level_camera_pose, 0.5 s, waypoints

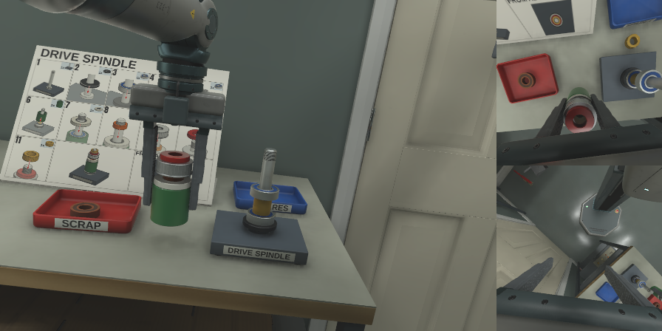R 471 -71 709, 0 100 0, -81 0 -59, 128. L -91 218 561, 0 100 0, 100 0 5, 57. Base. Camera 1173, 3 26 97, 99 -13 0
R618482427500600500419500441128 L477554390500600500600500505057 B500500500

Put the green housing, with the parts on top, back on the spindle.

L485525392500600499600500506047
